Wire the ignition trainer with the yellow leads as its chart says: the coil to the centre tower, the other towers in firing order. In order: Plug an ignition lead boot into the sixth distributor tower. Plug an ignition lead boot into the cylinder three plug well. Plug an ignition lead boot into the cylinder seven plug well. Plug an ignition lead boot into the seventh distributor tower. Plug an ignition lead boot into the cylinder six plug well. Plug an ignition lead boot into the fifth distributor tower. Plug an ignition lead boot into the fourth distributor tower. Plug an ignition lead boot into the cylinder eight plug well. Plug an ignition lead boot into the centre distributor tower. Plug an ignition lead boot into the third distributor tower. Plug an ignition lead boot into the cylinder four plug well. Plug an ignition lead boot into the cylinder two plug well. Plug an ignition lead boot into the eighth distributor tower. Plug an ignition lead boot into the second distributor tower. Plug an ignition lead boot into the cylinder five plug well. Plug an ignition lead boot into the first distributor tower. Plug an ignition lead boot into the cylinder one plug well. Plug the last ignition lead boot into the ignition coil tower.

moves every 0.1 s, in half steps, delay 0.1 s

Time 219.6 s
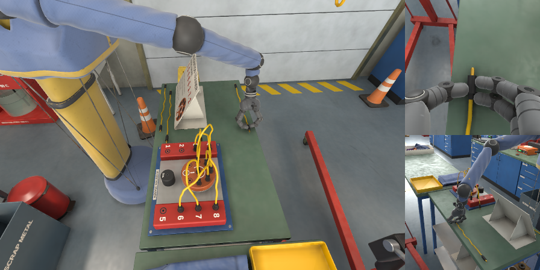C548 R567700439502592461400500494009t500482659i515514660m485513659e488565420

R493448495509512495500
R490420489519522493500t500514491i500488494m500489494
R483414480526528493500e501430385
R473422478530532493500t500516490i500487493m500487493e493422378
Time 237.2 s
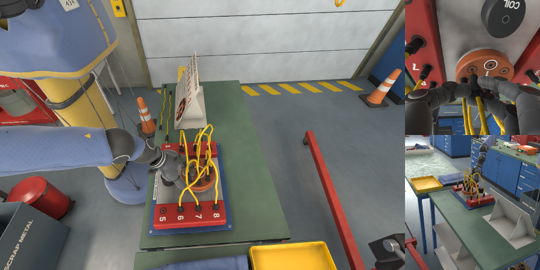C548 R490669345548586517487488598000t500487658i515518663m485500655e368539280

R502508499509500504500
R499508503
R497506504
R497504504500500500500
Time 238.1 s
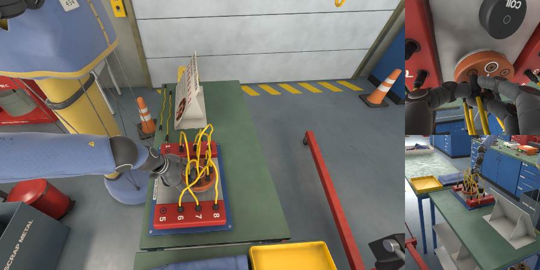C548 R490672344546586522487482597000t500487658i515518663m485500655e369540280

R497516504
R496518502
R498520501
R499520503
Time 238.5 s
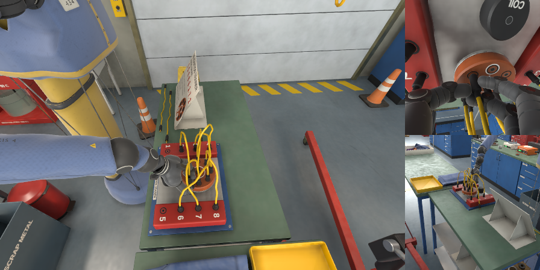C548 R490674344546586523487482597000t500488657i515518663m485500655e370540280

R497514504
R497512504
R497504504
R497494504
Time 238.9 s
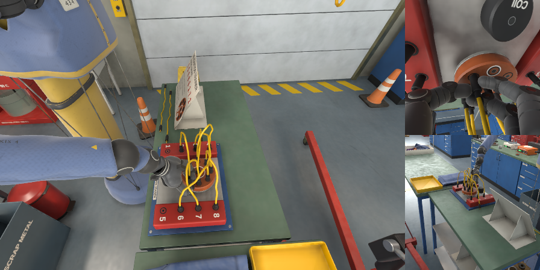C548 R490675344546586523487481597000t500488657i515518662m485500655e371541280

R497494504
Rt500516490i500477488
Ri500476488
Rt500513492i500479490m500497499
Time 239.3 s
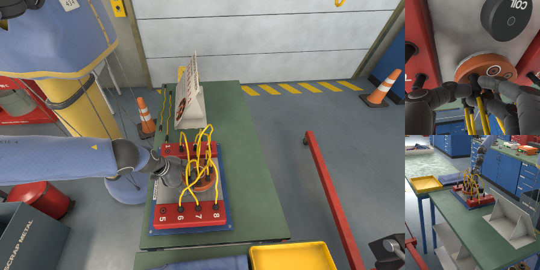C548 R490674344546586523487482597000t500488658i515518663m485500655e370541280

Rt500513492i500480490m500498499
Rt500507495i500486492m500504501
Rt500496500i500498496m500514503
Rt500488501i500506497m500521504
Rt500486501i500507497
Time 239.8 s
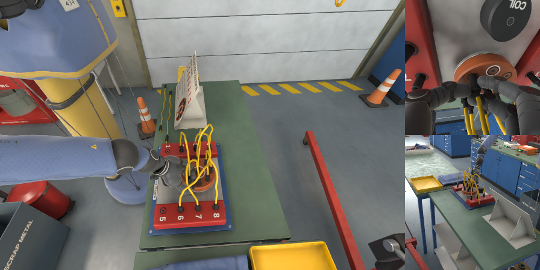C548 R490674344546586523487482597003t500486658i515518662m485505657e370541280

Ri500508498m500520503
Rt500496500i500504500m500509501
Ri500501500m500504500
hold
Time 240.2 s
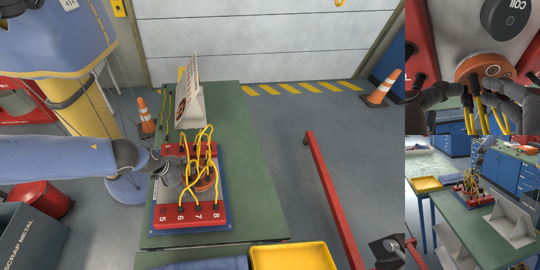C548 R490674344546586523487482597029t500474659i515525660m485525660e370541280

hold
R497496504m500499500
R495488503
R488480502
R479464507500498500500
R468450512500496500500
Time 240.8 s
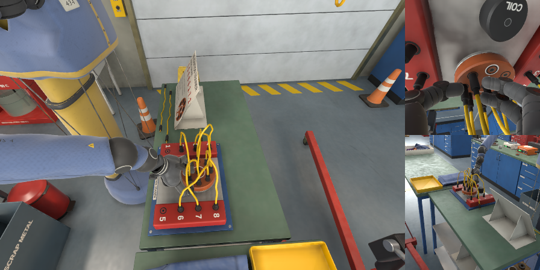C548 R489672344546586522487482597028t500474659i515525660m485524660e368540280

R455438518498494501500e450478494
R445436533497490504500e455476496
R442458557488482508500
R441488582480474513500
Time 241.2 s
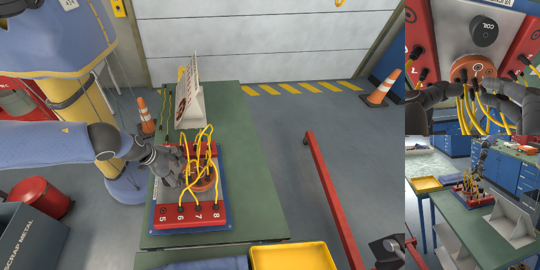C548 R480660348544586524482483597028t500474659i515525660m485524660e358536279

R448512599474466516500
R450528604471460517500
R454532598471458517500
R456526590473456514500
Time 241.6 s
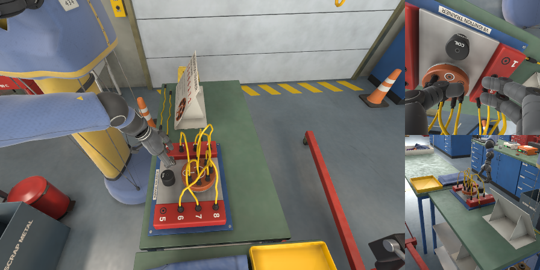C548 R467662367531594516460497592028t500474659i515525660m485524660e374536281

R456524585474456511500
R460522579474458511500
R470518572478462509500
R477516568480464510500
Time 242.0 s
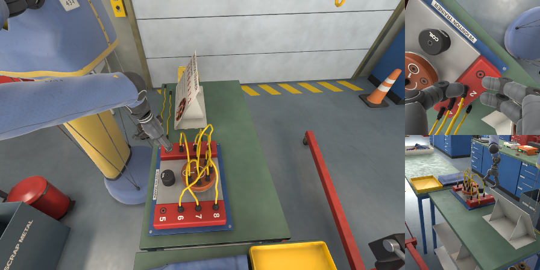C548 R458668385520598505432510573028t500474659i515525660m485524660e403540289

R477518568480464510500e634510577
R479518565479466511500
R485518559480470513500
R492518554480474513500
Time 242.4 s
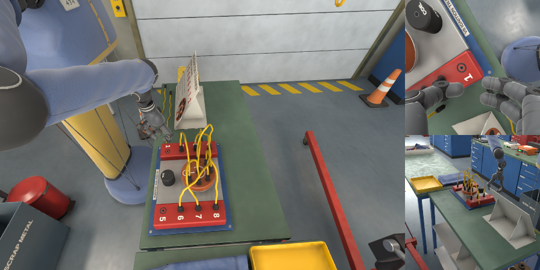C548 R453672399513599495414514550028t500474659i515525660m485524660e433542305

R493518551480474513500
R493518551481472512500
R494522550480472513500
R495528547478472514500e588522619
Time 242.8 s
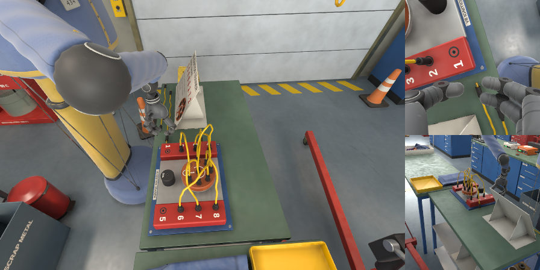C548 R452677409506598483405511529028t500474659i515525660m485524660e457546328

R500532543477470512500
R500532543477470512500
R498536535479474511500e557522619
R498546526484478508500e549506608
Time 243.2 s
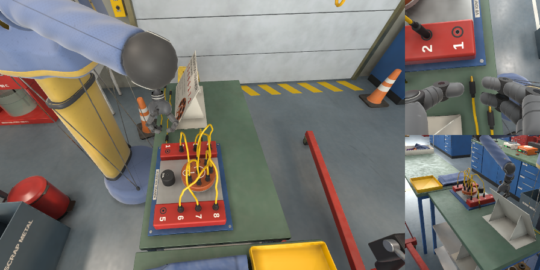C548 R451684418502595468400504505028t500474659i515525660m485524660e475552355

R499540516491486505500e531496574
R499524507496494502500e517490541
R499510503e506490512
Re499498498
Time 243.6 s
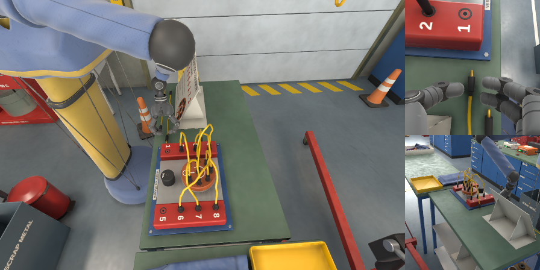C548 R452692422503592461400500494028t500474659i515525660m485524660e483553374

hold
hold
hold
R501516506t500505500i500495500m500495500e505494511
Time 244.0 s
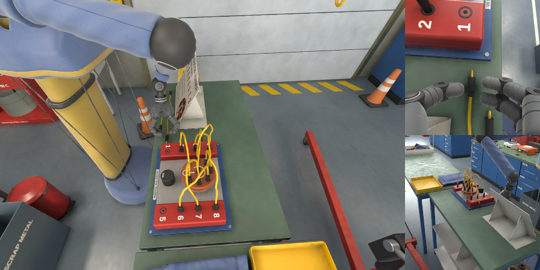C548 R452693421503592461400500494028t500474659i515525660m485524660e483552375

R501534506500502500500e511492530
R502534504m500495500e507502521
R502524504t500503500i500495500m500495500e500510504
R498512501t500503500i500495500m500495500
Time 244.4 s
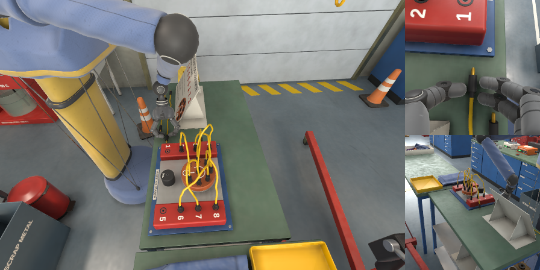C548 R452699422502592461400500495019t500479659i515520660m485520660e485552381

Rm500496501
Rt500504499i500495500m500497501
Rt500504500i500495501m500497502
Rt500504500m500497502
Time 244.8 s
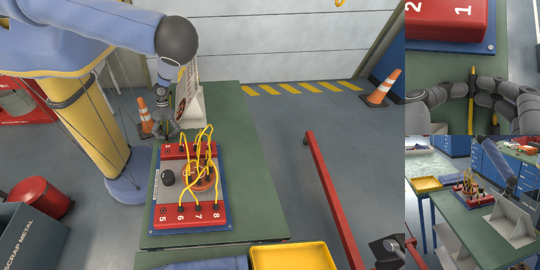C548 R452700422502592461400500494011t500481659i515515660m485514658e485553380

Rt500502498i500498498m500500501
Rt500508494i500492494m500495497
Rt500515490i500487491m500489494
Rt500516489i500485491m500488494
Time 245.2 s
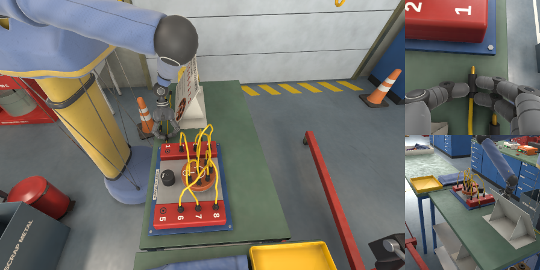C548 R452700422502592461400500494008t500483658i515515660m485513659e485553380

Rt500518489i500484491m500488494
Rm500488495
hold
R499498503i500483491m500488494
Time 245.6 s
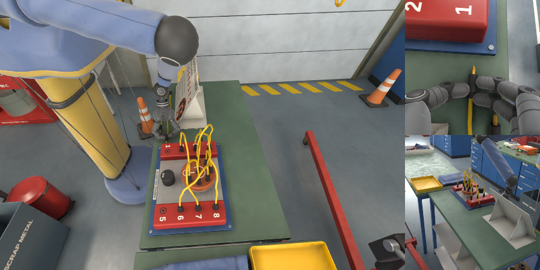C548 R452700422502592461400500494007t500483659i515515660m485512658e485553381

R498490501
R499476498504502498500
R497454495515508499500t500516490i500485493m500490495
R497440490526512498500t500514492i500487494m500492497e466426382
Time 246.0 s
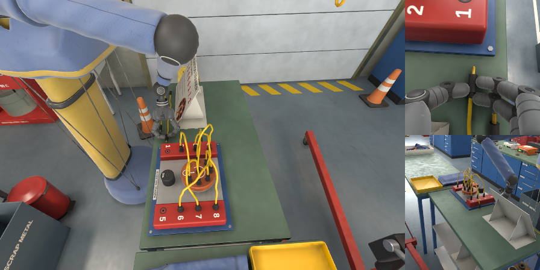C548 R452698422502592462400501495007t500483659i515515660m485511658e484551379

R495448487529514496500t500515491i500486493m500491496e455428368
R495462489529514496500t500517490i500484492m500489495e440454362
R495468489529514496500t500518488i500483491m500487493e424472357
R496470488529514496500t500519487i500482490e412478354
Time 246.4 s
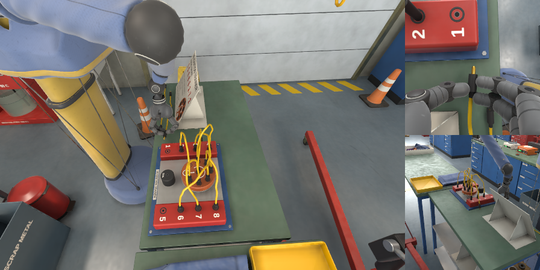C548 R452688420502598481400503505007t500484659i515515661m485511659e476538354

R496468488529514496500t500520487m500487493
R494470485529514496500
R494472480528516493500
R493472477527516491500
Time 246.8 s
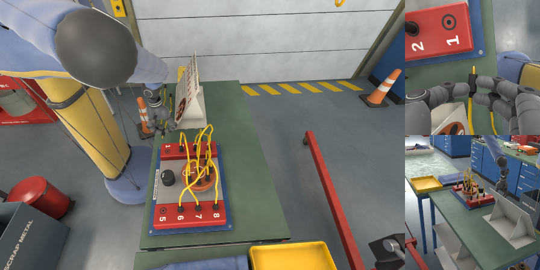C548 R451682417504600502401504517007t500484660i515515661m485511659e456534326

R493472477527516491500
R495472478527516491500
R494472476525516492500
R495472473523516488500e351504417
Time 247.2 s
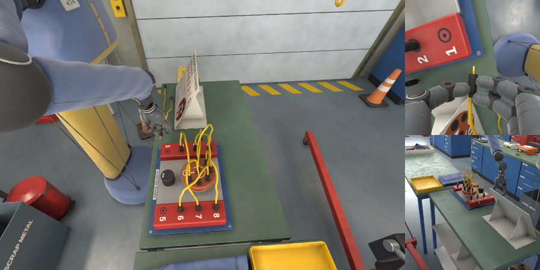C548 R450676412512597519405506530007t500484660i515515661m485511659e430535302

R498474465521518485500
R498474461521518485500
R498474461521518485500
R498474461519520484500
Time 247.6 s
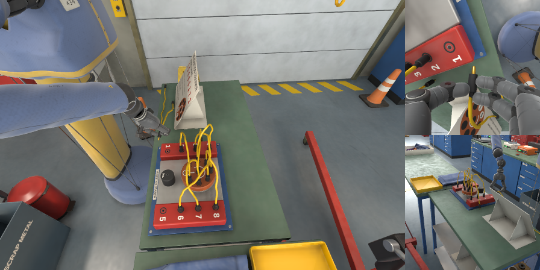C548 R450670404524592532410509543007t500484660i515515661m485511659e399536287

R500476457518520482500
R503480449518522477500
R505484439518526473500
R505484432518530470500
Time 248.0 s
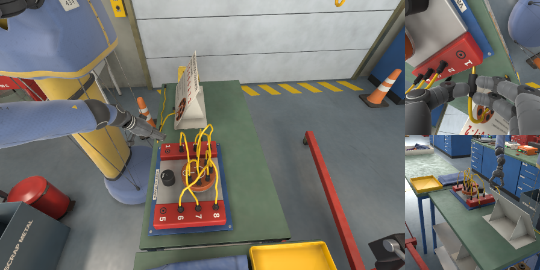C548 R451665394541583538419513558007t500484660i515515661m485511659e367539280

R512484431517532467500
R521486431513536464500
R526488433512538462500
R529490442513538464500e516522501
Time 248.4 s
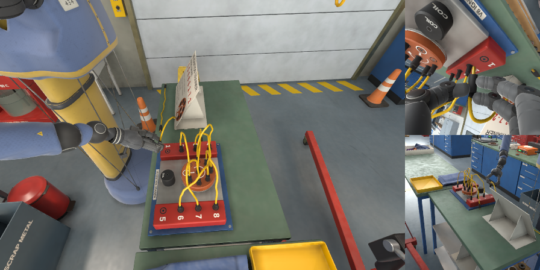C548 R455662379567566534440522577007t500484660i515515661m485511660e344540279

R532494452517540467500
R534498460518540468500
R537504472519542472500
R548512484521542476500
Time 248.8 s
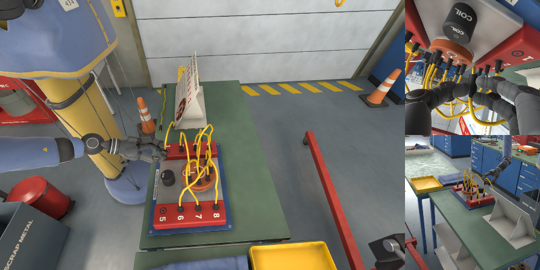C548 R463660367588545518469523593007t500484660i515515661m485511660e352547280

R556520496520538478500
R561524505517528485500e576590530
R562522511510518493500e540570525
R553516511e515548517
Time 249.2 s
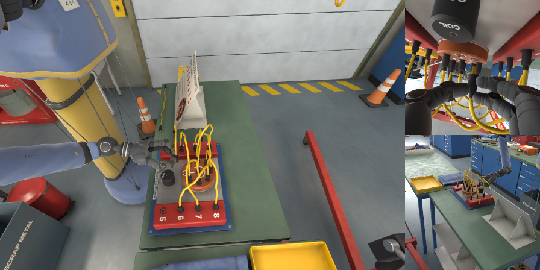C548 R476664363595531500496511599007t500484660i515515661m485511660e372566285

R541512510502504499500e505530511
R524506508e503514505
R512502505500502500500
Rt500518488i500483491
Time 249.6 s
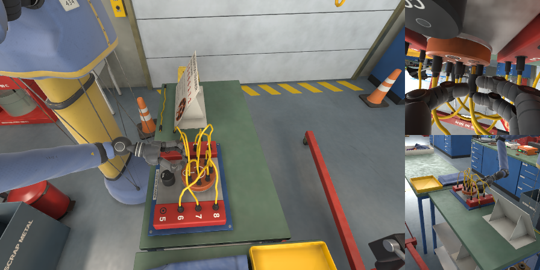C548 R485667364596529497501508600007t500484660i515515661m485511660e375574288

Rt500516490i500485492m500489494
R499496503t500515491i500485493m500490495
hold
hold
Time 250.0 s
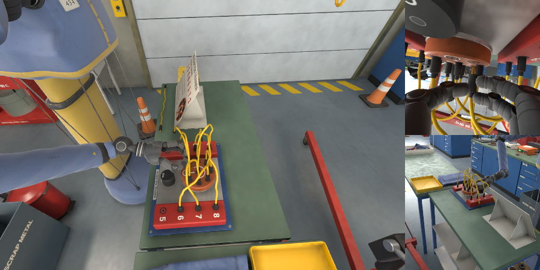C548 R486667365595529496501509600007t500484660i515515661m485511660e375574288

R500500500504500503500
R503506496509500504500
R501510497t500516490i500485492m500489494
R498510501504498503500m500490494
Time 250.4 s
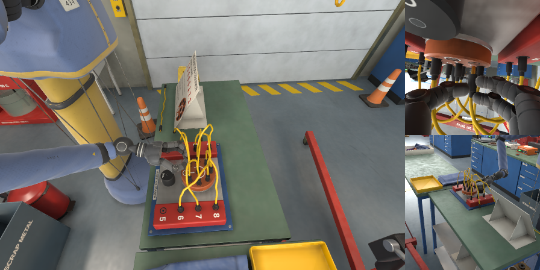C548 R486668364595531497501506600007t500484660i515514662m485511660e375573287

R497510504
R499506503500500500500m500489494
R499504503
Rt500518488i500483491m500488493
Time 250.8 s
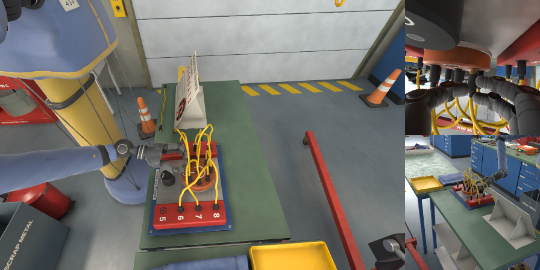C548 R486670364595532498501504600007t500484660i515514662m485511660e375573288

Rt500520487i500482490m500486492
Rt500521486i500481489
hold
R499506503
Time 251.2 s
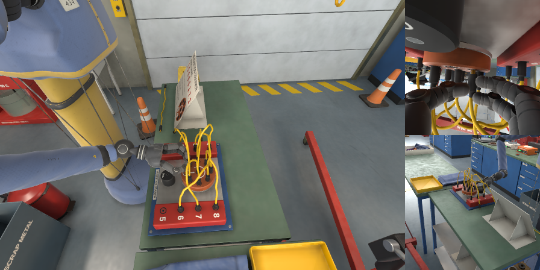C548 R486671364595532498501504600006t500484660i515514662m485511660e375573288

R499514503
R499518503
R498520501
R499516503
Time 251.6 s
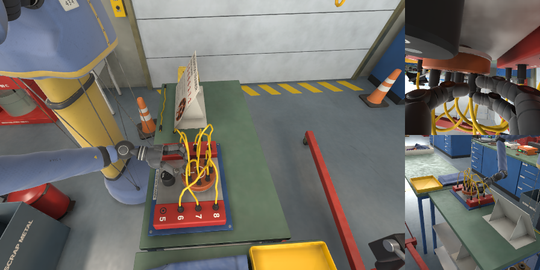C548 R486673364595531498501504600006t500484660i515514662m485511660e376575288

R499510503
R498504501
R496498502
R496496502
